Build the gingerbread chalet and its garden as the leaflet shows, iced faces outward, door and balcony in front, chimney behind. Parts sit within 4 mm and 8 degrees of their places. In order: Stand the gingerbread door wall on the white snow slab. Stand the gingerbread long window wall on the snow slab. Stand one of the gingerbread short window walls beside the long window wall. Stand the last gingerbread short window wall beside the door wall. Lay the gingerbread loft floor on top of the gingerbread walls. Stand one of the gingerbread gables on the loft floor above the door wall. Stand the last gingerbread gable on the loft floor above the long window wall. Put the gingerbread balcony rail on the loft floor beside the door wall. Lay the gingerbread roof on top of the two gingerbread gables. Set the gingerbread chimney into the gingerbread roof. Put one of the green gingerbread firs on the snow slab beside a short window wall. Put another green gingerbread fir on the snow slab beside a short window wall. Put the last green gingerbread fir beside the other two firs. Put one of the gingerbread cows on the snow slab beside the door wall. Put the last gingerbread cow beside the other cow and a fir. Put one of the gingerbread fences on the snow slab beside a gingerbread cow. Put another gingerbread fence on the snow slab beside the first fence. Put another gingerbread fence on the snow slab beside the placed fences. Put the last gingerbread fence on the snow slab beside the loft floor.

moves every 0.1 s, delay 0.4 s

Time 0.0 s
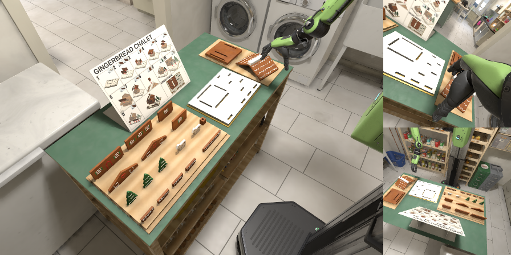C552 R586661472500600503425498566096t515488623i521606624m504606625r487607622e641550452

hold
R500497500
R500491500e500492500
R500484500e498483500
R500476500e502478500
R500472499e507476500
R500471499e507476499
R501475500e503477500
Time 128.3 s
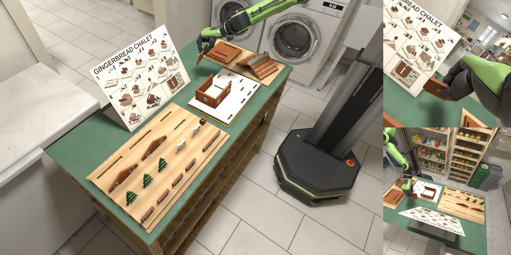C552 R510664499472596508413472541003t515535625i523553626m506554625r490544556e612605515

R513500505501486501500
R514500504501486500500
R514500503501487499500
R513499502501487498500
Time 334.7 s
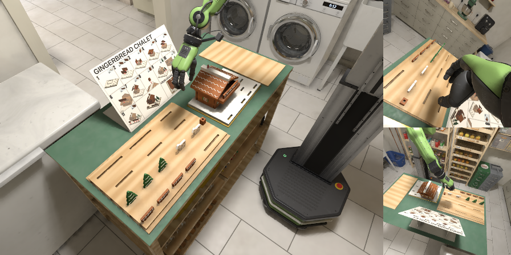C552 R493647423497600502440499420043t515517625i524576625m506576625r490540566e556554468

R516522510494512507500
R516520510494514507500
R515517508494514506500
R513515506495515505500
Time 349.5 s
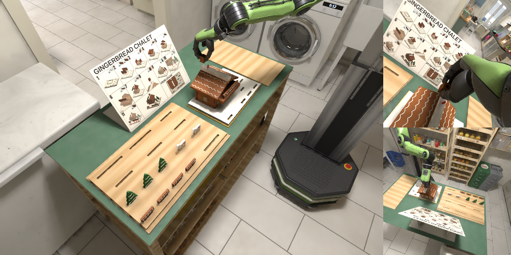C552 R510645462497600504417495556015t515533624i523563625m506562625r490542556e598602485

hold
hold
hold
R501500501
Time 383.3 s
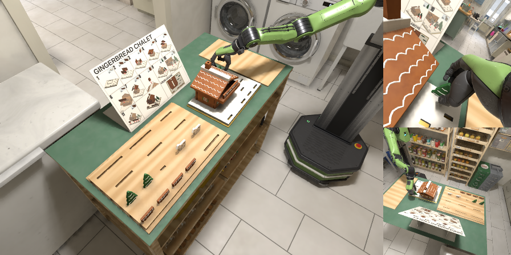C552 R531688496489599495416494554039t515520625i524574625m507574625r490540564e626652520

R500494500e500494500
R500487500e500487500
R501481500e500481500
R501476500e500478500
R501472500e499477500
R500475500e499478500
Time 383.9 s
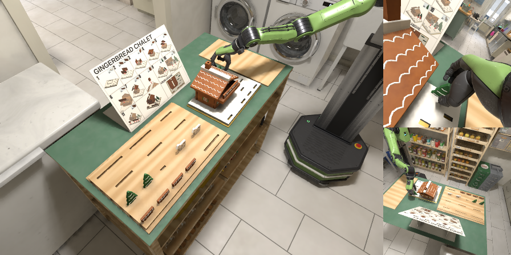C552 R531687496489599495416494554039t515519625i524574625m507574625r490541566e626651520

R500479500e500479500
R500480500e500479500
R500479500e500479500
R501479500e500479500
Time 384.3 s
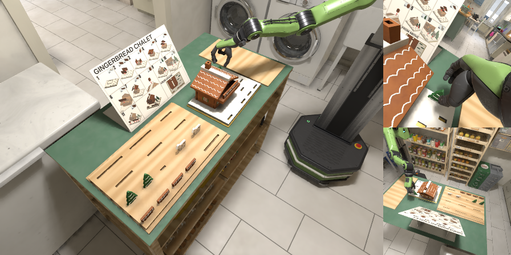C552 R531677496489599495416494554039t515519625i524574625m507574625r490541566e625642520

R501479500e500479500
R500478500e500478500
R500479500e500479500
R500479500e500479500
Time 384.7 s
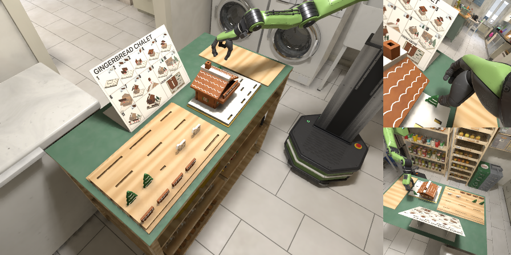C552 R531668496489599495416494554039t515519625i524574625m507574625r490541566e625633520

R501480500e500479500
R500479500e500478500
R500481500e500479500
R500485500e501482500
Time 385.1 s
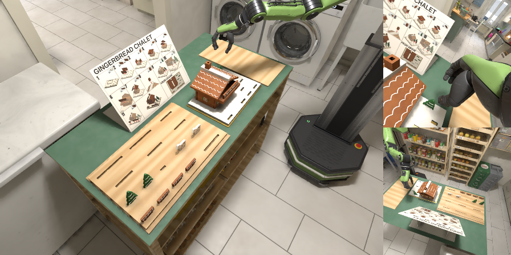C552 R531658496489599495416494554039t515519625i524574625m507574625r490541566e625624520

R501492500e501490500
hold
R500500499
hold
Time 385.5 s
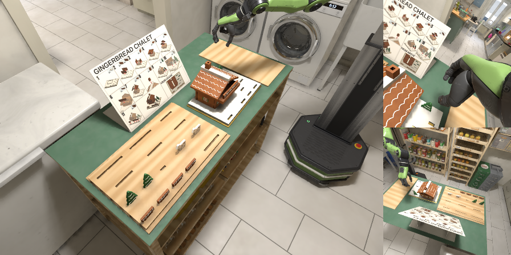C552 R531650496489599495416494554039t515519625i524574625m507574625r490541566e625615520

hold
hold
B502500500
B506500500
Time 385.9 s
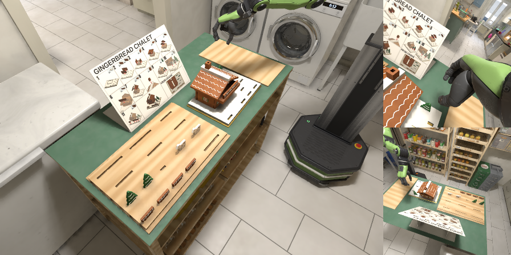C552 R531648496489599495416494554039t515519625i524574625m507574625r490541566e626612520

B513500500
B520500501
B527500501
B533500501
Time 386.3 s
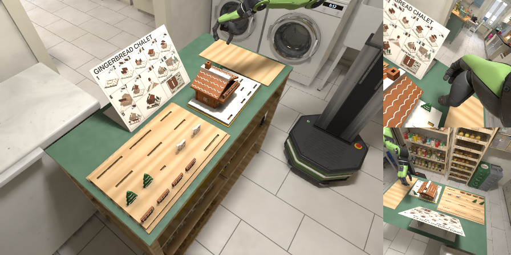C552 R531648496489599495416494554039t515519625i524574625m507574625r490541566e625612519

B539500501
B545500501
B550500502
B555500502
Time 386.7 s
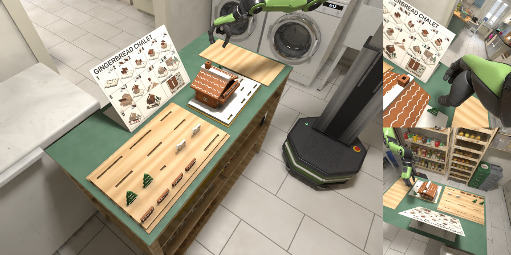C552 R525648488489599495416494554039t515519625i524574625m507574625r490541566e620612513

B559500502
B563500502
B566500502
B569500502
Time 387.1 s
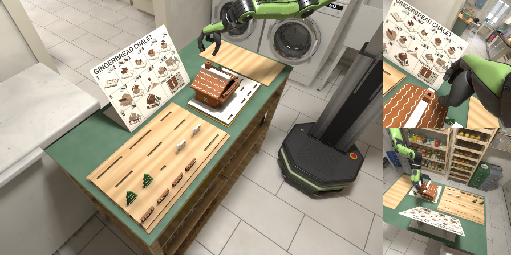C552 R512648472489599495416494553039t515519625i524574625m507574625r490541566e609612498

B571500502
B573500502
B574500502
B574500503
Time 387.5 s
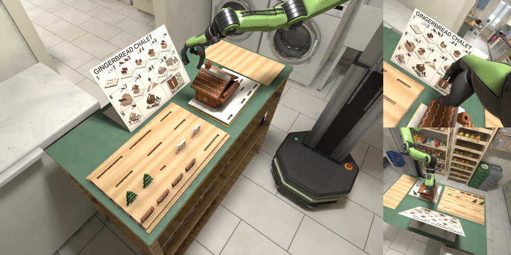C552 R495648450489599495415494553039t515519625i524574625m507574625r490541566e592612477

B574500503
B573500502
B571500502
B569500502
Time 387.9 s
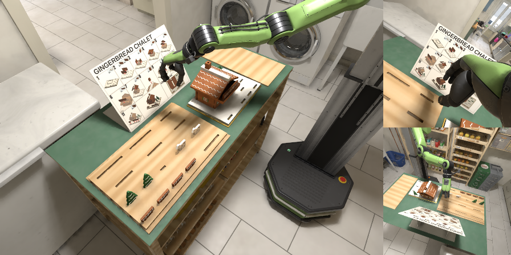C552 R475648424489599495415494552039t515519625i524574625m507574625r490541566e572612452

B567500502
B564500502
B559501502
B555501502
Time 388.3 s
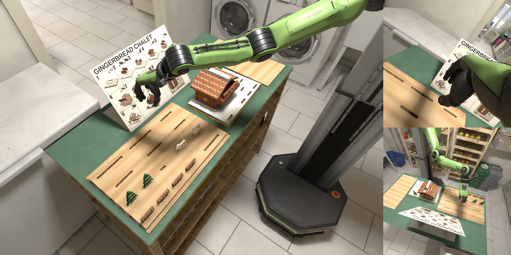C552 R456648398490599495415494552039t515519625i524574625m507574625r490541566e553612427

B550500500
B546500499
B540500501
B534500501
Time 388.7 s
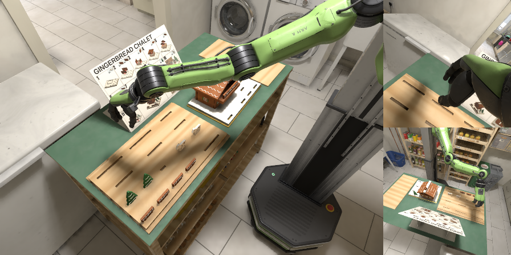C552 R440648375490599495414494551039t515519625i524574625m507574625r490541566e536612404

B527500500
B521500501
B514500501
B507500500
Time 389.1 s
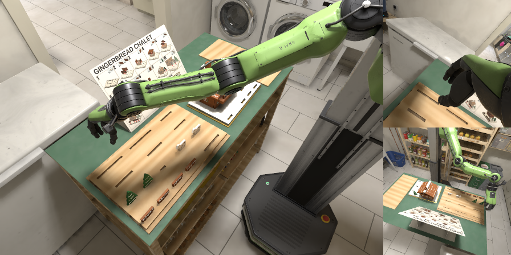C552 R428648360490599495414494551039t515519625i524574625m507574625r490541566e523612388

hold
hold
hold
hold
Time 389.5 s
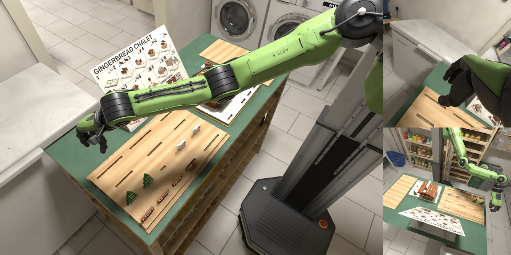C552 R423648353490599495414494551039t515519625i524574625m507574625r490541566e518612380

hold
R503502499501500499500
R508505500
R512507499502501498500
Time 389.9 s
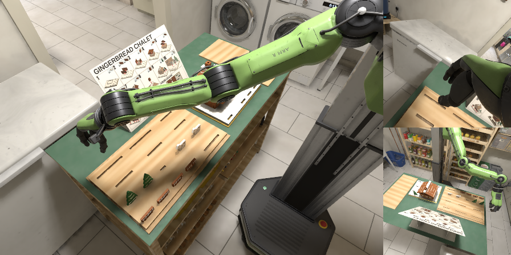C552 R423648354489599494414494551039t515519625i524574625m507574625r490541566e517612380

R516509499502501497500
R520512497502502496500
R524514496502502496500
R525514496502502497500
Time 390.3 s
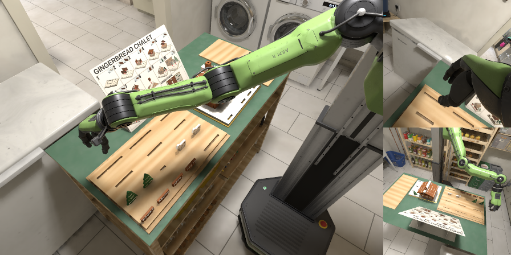C552 R425649354491599496414494551039t515519625i524574625m507574625r490541566e518613381

R525514497501502498500
R525513496500503499500
R525513495499503500500
R525513494498503501500
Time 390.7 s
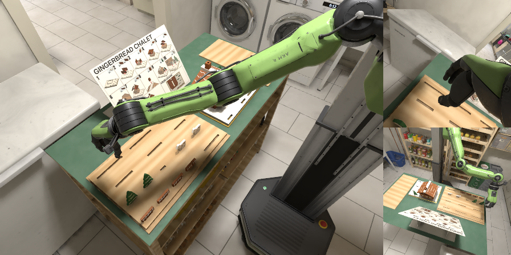C552 R434655353496600499415497553039t515519625i524574625m507574625r490541566e521618382

R525512494497504501500
R523510495496504502500
R519508495496503502500
R514507496497502502500
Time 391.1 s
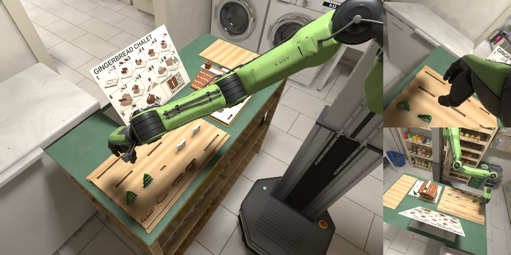C552 R445660351496600499418497556039t515519625i524574625m507574625r490541566e526625387

R510505497498502501500
hold
R501501498
R500500499500500500500
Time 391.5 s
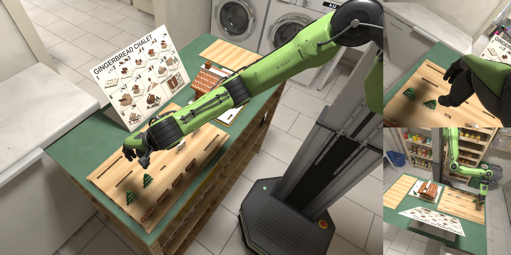C552 R454664349492599494421498561039t515519625i524574625m507574625r490541566e532630391

R500500499
hold
hold
R500502500
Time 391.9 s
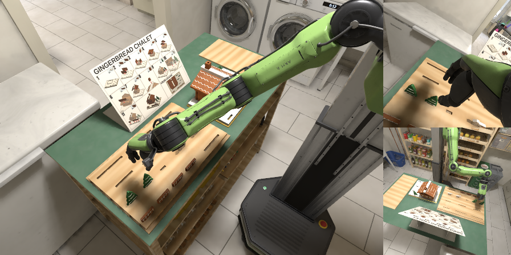C552 R456665349492599492421499562039t515519625i524574625m507574625r490541566e533631392

R500507500e500508500
R501515500e500516500
R501522499e500522500
R500527499e501523500
R500528500e501524500
R500524500e501523500
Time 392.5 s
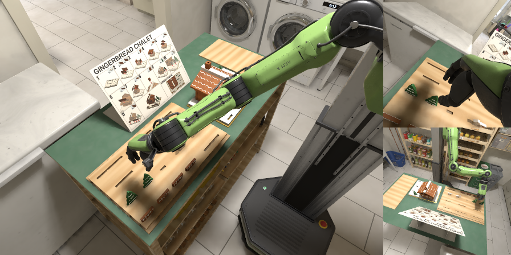C552 R456667349492599492421499562039t515519625i524574625m507574625r490541566e533632392

R500523499e500522500
R500522499e500522500
R500522499e500522500
R500520500e500522500
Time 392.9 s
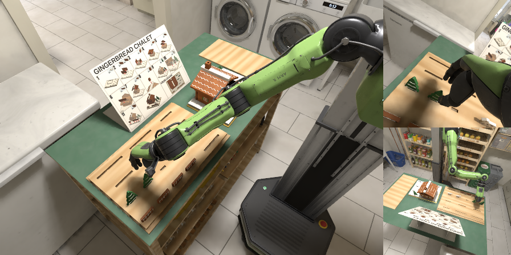C552 R456678349492599492421499562039t515519625i524574625m507574625r490541566e533642392

R500515500e499519500
R500507500e499511500
hold
hold
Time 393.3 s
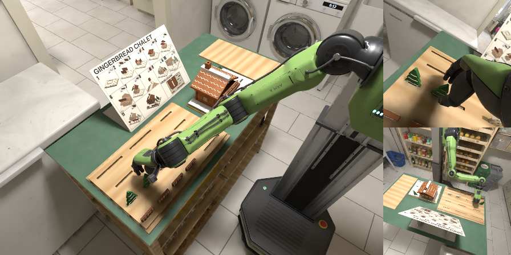C552 R456688349492599492421499562039t515519625i524574625m507574625r490541566e533652392

hold
hold
Rt500504500i500498500m500497500
Rt500506500i500496500m500495500
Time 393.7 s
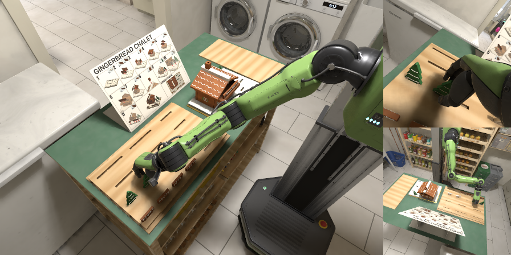C552 R456691349492599492421498562039t515519625i524574625m507574625r490541566e533658392

Rt500506500m500495500
Rt500505500i500496500m500495500
Rt500505500i500496500m500495500
Rt500505500i500496500m500495500
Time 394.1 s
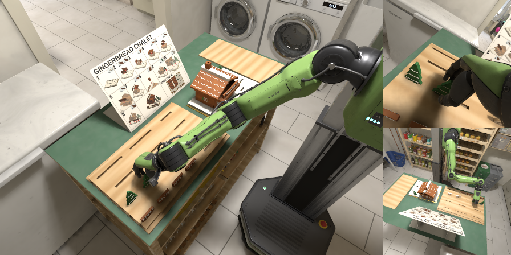C552 R456691349492599492421498562036t515521625i524573625m507572625r490541566e533658392

Rt500505500i500496500m500495500
Rt500505500i500496500m500495500
Rt500505500i500496500m500495500
Rt500505500i500496500m500495500
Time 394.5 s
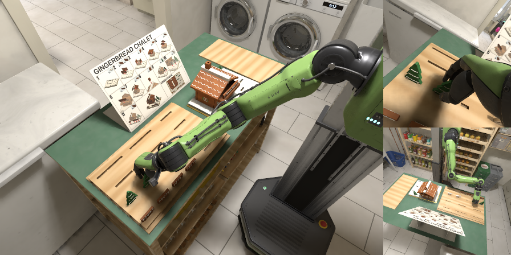C552 R456692349492599492421498562023t515528625i524567625m507566625r490541566e533658392

Rt500505500i500496500m500495500
Rt500505500i500496500m500495500
Ri500496500m500497500
Rt500500499i500496500m500500499
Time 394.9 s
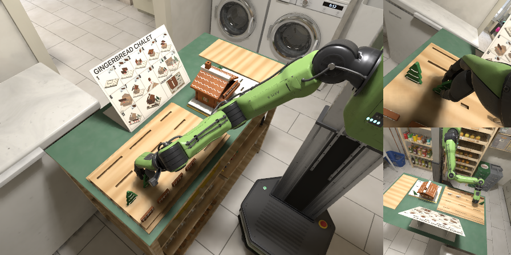C552 R456692349492599492421498562012t515534625i524562625m507560625r490541566e533658392

Ri500496500
Rt500505499i499500500m500497499
Rt500511498i499499500m499495499r500500499
Rt501515496i499498499m499493498r500500497
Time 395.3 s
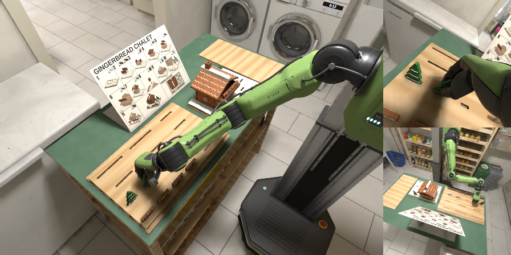C552 R456691349492599492421498562005t515537625i524558625m507557626r490541566e533658392

Ri499496498
Rt501512496i499495497r500500497
R500498500i499495498m500492497r500500497e500497500
R500493500t501511496e500492500
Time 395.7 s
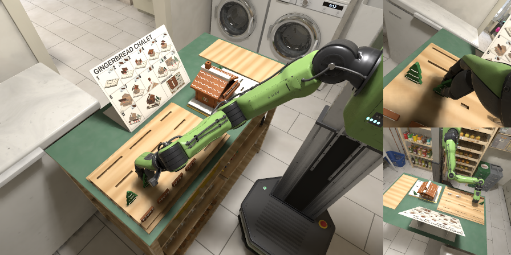C552 R456691349492599492421498562004t515538625i523558626m506557626r490541565e533658392

R500487499r500500497e500486500
R501481499e500482500
R501476500r500501497e499479500
R500473501e499477501
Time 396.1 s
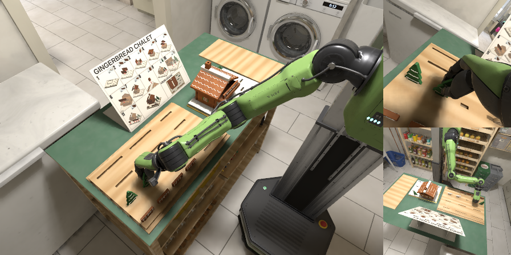C552 R456691349492599492421498562003t515539625i523558625m507557626r490541561e533657392

R500474500e499477500
R500478500r500501498e500478500
R500479500e500479500
R500479500e500479500
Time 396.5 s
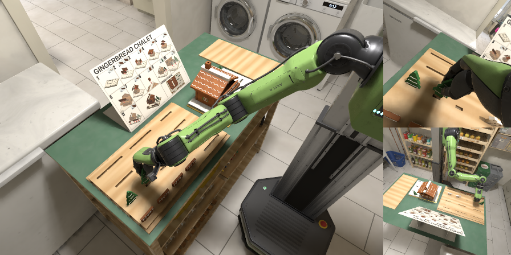C552 R456682349492599492421498562003t516538625i523558625m507556626r490541558e533650392

R500478500e500479500
R501478500e500479500
R501479500e500479501
R500479500e500479500
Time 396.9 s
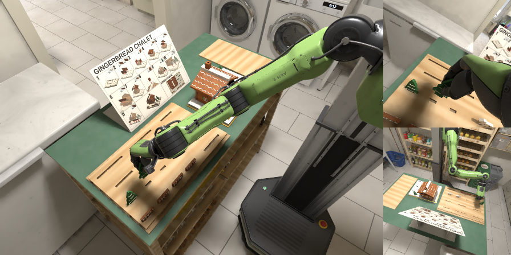C552 R456672349492599492421498562003t516538625i523558625m507556626r490542556e533640392

R500480500e500479500
R500479500e500479500
R500478500e500479501
R500478500e500479500
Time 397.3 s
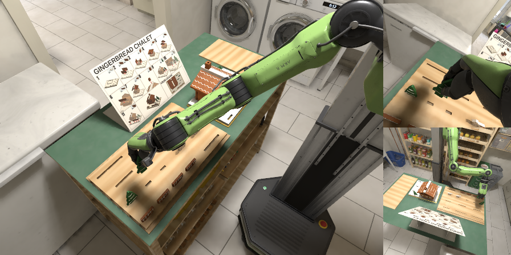C552 R456663349492599492421498562003t516538625i523558625m507556626r490542556e533631392

R500479500t499511496r500501500e500479500
R501482500e501480501
R501486500e502482501
R500493500e501489500
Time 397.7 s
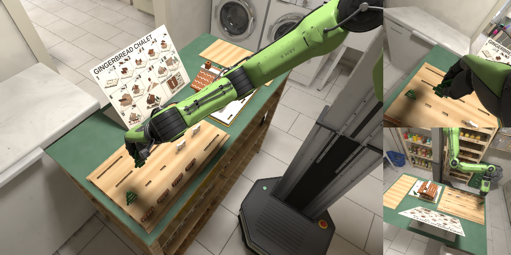C552 R456654349492599492421498562003t516538625i523558625m507556626r490542556e533622392

hold
hold
hold
hold
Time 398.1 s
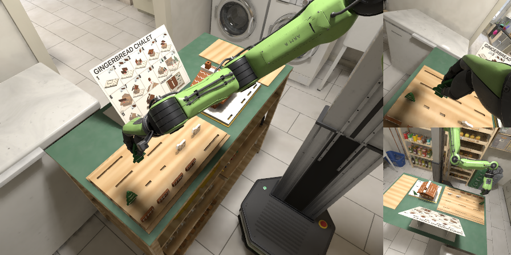C552 R456647349492599492421498562003t515538625i523557625m507556626r490543556e533613392

hold
B498500500
B494500500
B487500500
B479500500
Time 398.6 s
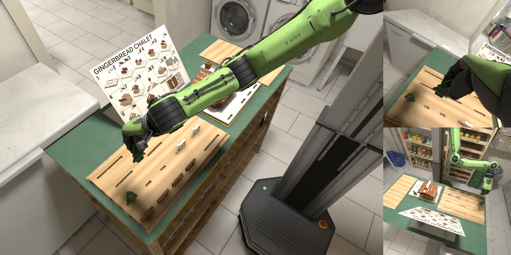C552 R456647349492599492421499562003t515538625i523557625m507556626r490543556e533613392

B472500499
B465500499
B459500499
B453500500
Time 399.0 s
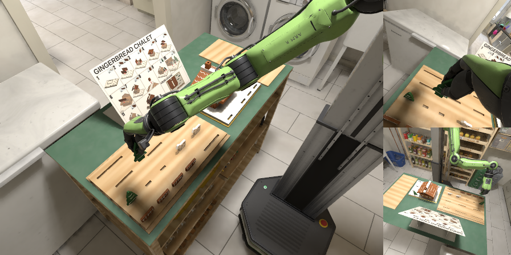C552 R457647350492599492421499562003t515538625i523557625m507556626r490543556e535613394

B448500499
B443500499
B439500499
B435500499
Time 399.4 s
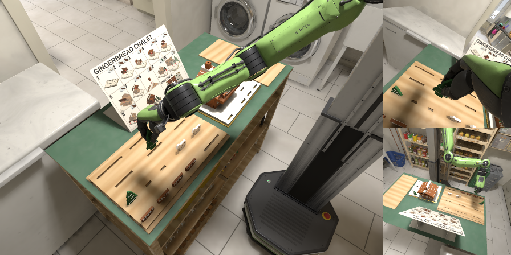C552 R466647362492599492421499562003t515538625i523557625m507556626r490543556e543613406

B432500499
R501499500 B429500499
B427500499
B427500499
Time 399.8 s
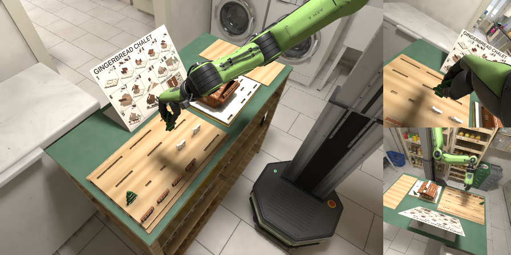C552 R481647382492599492422499562003t515538625i523557625m507556626r490543556e558613425

B427500499
Rt499511497i500496499m499493496 B427500499
B428500499
B430500499
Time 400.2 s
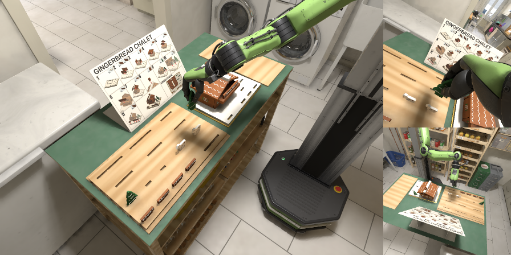C552 R499647406492599492422499562003t515538625i523557625m507556626r490543556e577613449

B433500499
B436500499
B440500499
B445500499
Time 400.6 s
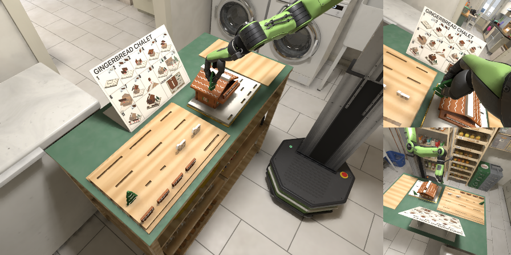C552 R519647431492599492422498562003t515538625i524557625m507555626r490543556e596613474

B450500499
B455500499
B461500500
B468500500
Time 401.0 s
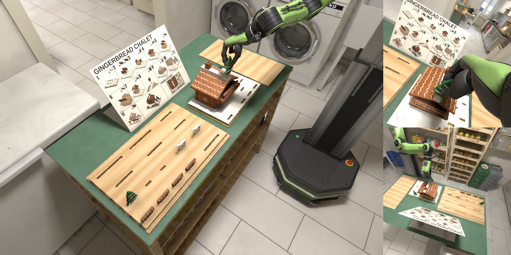C552 R536646454492599492422498563003t515538625i524557625m506556626r490543556e613613496

B475500500
B482500500
B489500500
hold
